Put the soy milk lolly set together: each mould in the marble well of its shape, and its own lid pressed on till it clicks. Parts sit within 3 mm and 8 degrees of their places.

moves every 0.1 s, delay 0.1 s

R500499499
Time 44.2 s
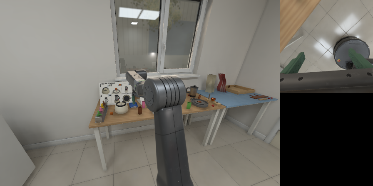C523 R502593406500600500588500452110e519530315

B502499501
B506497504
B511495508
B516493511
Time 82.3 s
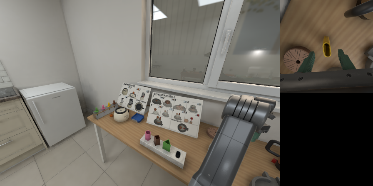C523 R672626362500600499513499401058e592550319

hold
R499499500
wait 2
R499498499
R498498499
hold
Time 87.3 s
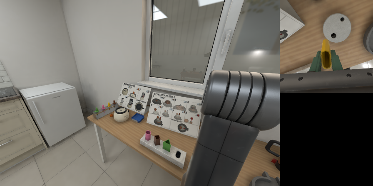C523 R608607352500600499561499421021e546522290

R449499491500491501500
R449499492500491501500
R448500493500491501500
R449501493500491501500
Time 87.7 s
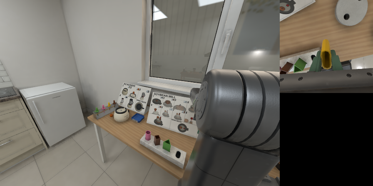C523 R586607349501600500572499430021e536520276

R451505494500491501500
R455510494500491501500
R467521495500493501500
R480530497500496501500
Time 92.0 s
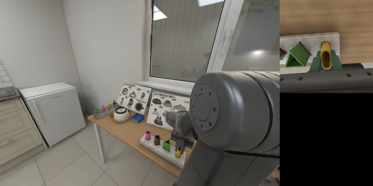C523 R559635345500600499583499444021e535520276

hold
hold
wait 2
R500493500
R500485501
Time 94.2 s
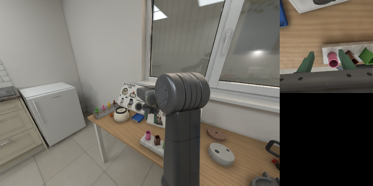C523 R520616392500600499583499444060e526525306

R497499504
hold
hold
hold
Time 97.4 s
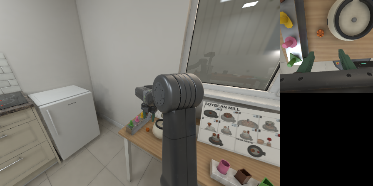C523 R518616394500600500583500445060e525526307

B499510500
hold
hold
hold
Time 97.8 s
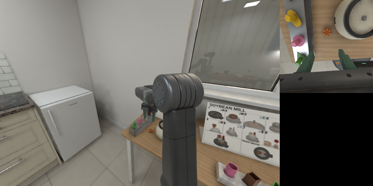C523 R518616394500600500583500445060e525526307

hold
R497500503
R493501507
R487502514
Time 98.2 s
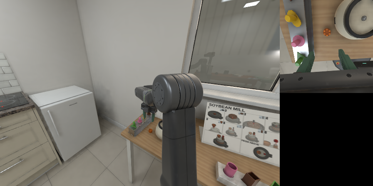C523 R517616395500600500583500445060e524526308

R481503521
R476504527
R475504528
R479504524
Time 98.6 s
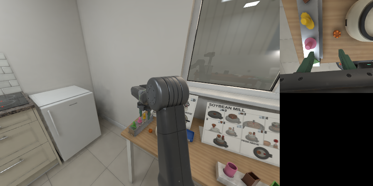C523 R509618404500600499583499445060e520530317

R484503517
R490503510
R494502506
R497500502
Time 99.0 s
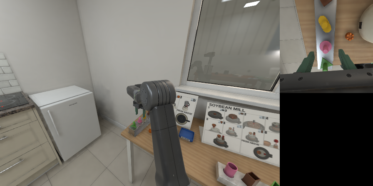C523 R502620413500600499583499445060e516535325

hold
hold
hold
R501504497
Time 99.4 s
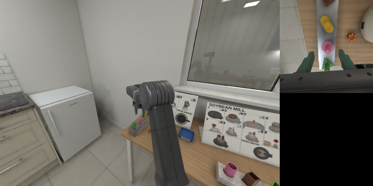C523 R501620413500600500583500445060e515536325

R501510495501500500478
R501516496
R500520497
R500520498
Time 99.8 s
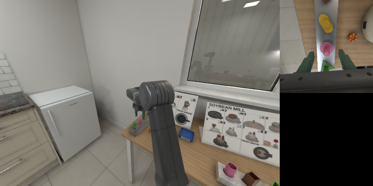C523 R501626412500600500583500445059e515536325

R500516499
R500510499
R500505499
hold
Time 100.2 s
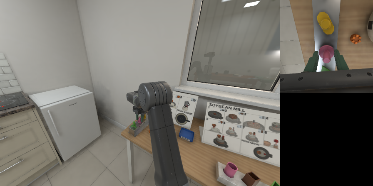C523 R501632412500600500583500445038e514537327

hold
R501499499500500500462
hold
hold
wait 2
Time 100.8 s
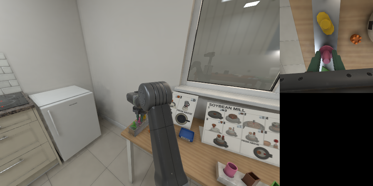C523 R501633412500600500583500445017e514537328

hold
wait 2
R500493499
R500484499
R500471499
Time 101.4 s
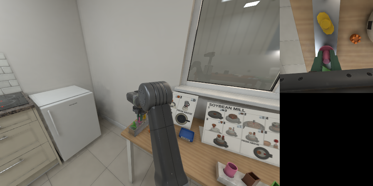C523 R501631412500600500583500445017e514537327

R501461498
R504455497
R509454494
R519464484
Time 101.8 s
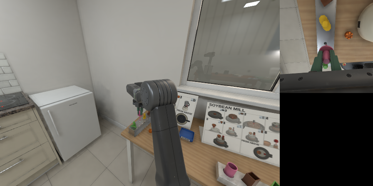C523 R502613411500600500583500445017e516534323

R529476474
R537487468
R540495466
R541499466
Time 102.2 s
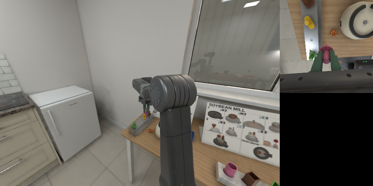C523 R515604400500600501583500445017e523528311

R541499466
R542499466
R542499466
R542499466
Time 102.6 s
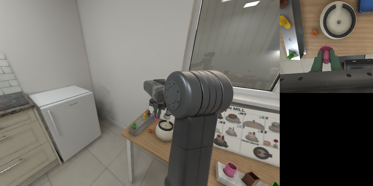C523 R534604385500600501583501445017e530523297

R542498467
R541499467
R541500467
R541500466
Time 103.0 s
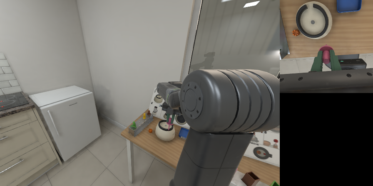C523 R552604370500600501583501445017e534520284

R541500466
R541499467
R541499468
R542501468
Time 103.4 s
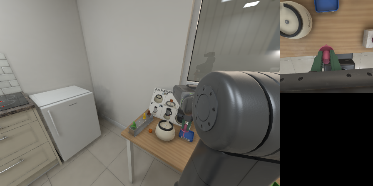C523 R570604356499600501583501445017e535520275

R543501467
R543501466
R542500466
R542499468
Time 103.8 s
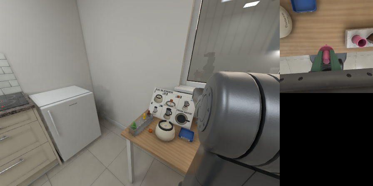C523 R589605341499600501583501445017e534520271

R541499470
R537500472
R533501474
R526503480
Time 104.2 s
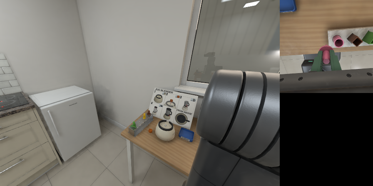C523 R605605327500600501583501445017e535520273

R519505486
R512507492
R506507497
R502504499
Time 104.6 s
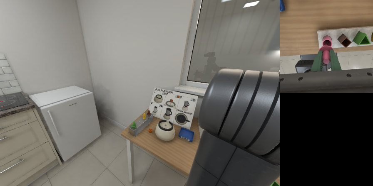C523 R613607322500600500583500445017e538520276

hold
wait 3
R499500501
hold
R499500501
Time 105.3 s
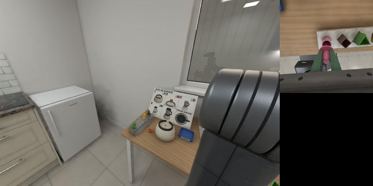C523 R613608322500600500583500445017e538520276

hold
hold
hold
R499504498
R499511497
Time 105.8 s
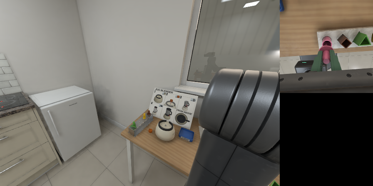C523 R613608322500600500583500445017e538520276

R499519498
R500525499
R500525499
R499522500
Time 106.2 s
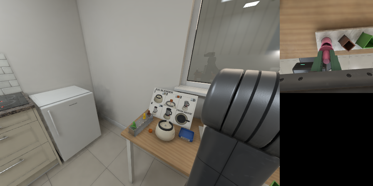C523 R613618321500600500583500445017e540520278

R499517500
R499511500
R500507500
R499507500
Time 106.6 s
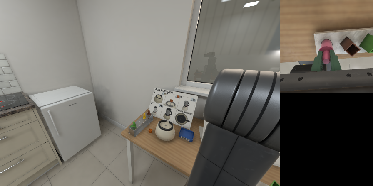C523 R613624321500600500583500445017e543520280

R499507499
R499507500
hold
hold
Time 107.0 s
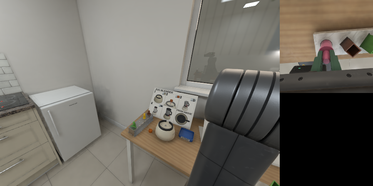C523 R613626321501600500583500445017e544520281

hold
R499503500500500501515
R499501500500500501519
hold
R499501500501500500500
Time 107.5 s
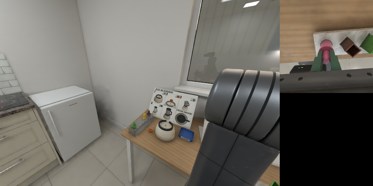C523 R613626321500600500583500445017e544520281

hold
hold
hold
R500492500
R500485501
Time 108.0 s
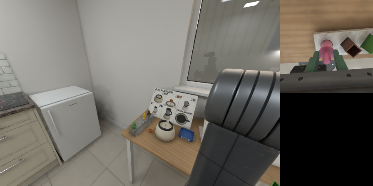C523 R613626321500600501583500445036e543520281

R499477501
R496472503500500500524
R484477509
R471486517
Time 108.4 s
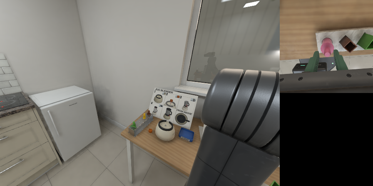C523 R612617322500600501583500445036e540520278

R461493523500499500500
R457497526
R456499527500499501500
R456500528500499501500
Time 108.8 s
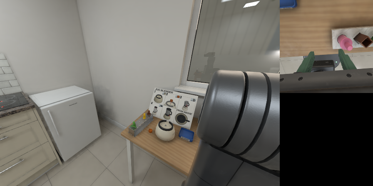C523 R596612331501600500584500445060e534520272

R455499528
R454499528500499501500
R454499528
R455500528501499501500
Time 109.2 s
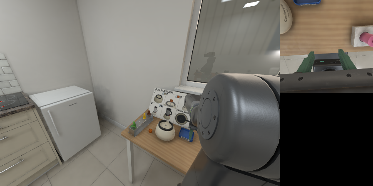C523 R576612344501600500584499446060e533520269

R454500528
R453500529501499501500
R453500529
R454499529500499501500
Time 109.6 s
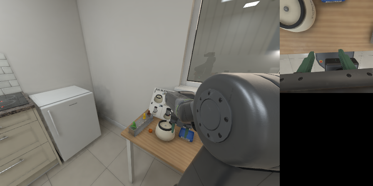C523 R556612356501600500585500448060e534520273

R454500529
R454501530501499501500
R454501530501498501500
R454501529
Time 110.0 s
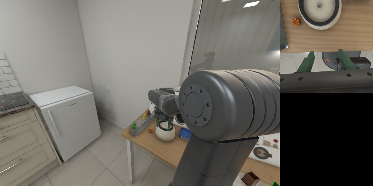C523 R535612369501600500586500449060e533520282

R453501529500499501500
R453501529
R454501529
R454500528500499501500
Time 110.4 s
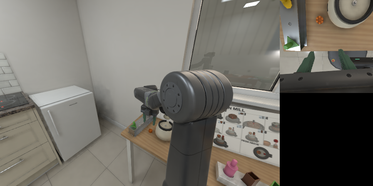C523 R515612382500600500587500450060e527522295

R456501528
R460504527501499500500
R469512520
R479518513
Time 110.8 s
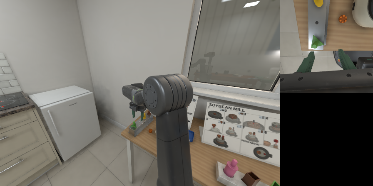C523 R495613394501600500587499451060e517527308

R490517506
R497512502
hold
R500501499
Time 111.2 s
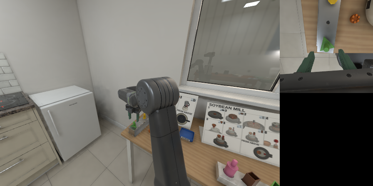C523 R489620398501600500587499452060e513530314

hold
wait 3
R501499499
R502499499
hold
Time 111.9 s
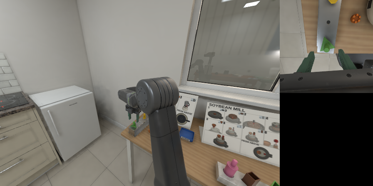C523 R489620398500600500588500452060e513530314

hold
hold
R500504499500500500478
R501510499
R501516500
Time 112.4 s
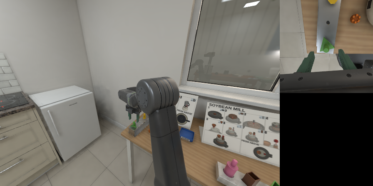C523 R489621398500600500588500452060e513530314

R500519501
R500519500
R500515499
R501509500
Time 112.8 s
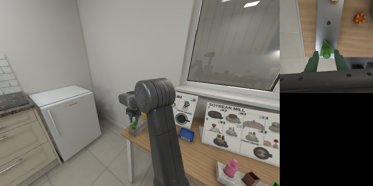C523 R489629398500600500588500452038e512532317

R501505500
hold
R500500499
R500500499500500501462
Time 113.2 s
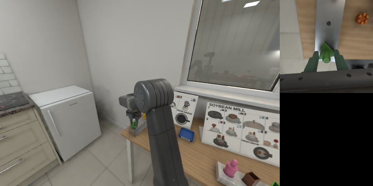C523 R489632398500600500588500452038e512533318

hold
hold
hold
hold
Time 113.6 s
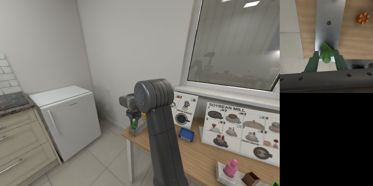C523 R489632398500600500588500452027e512533318

hold
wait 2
R501493500
R501484499
R501471498
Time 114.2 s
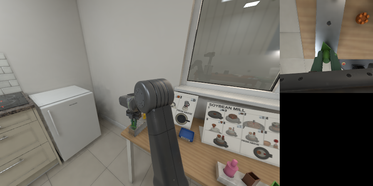C523 R489631398500600500588500452017e512532318

R500460498
R500453498
R502450497
R509453493499501500500
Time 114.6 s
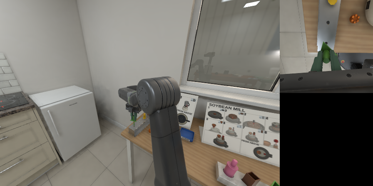C523 R489615398499600500588501452017e514529312

R518460488
R530474482500502500500
R540487476
R545496472500502499500
